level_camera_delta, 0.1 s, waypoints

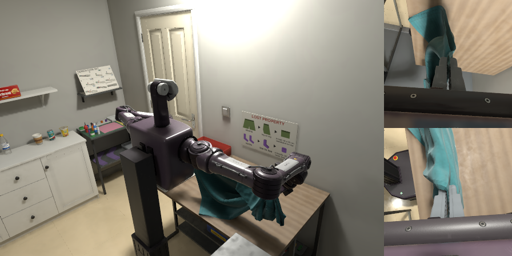R 348 811 1030, -34 81 47, 81 0 58, 3. L -70 810 1464, 46 81 -37, 62 0 78, 3. Base. Camera 1100, -3 39 92, 100 7 0

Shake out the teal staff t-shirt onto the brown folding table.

R501543500500500500497 L500543501499499498501 B500500500
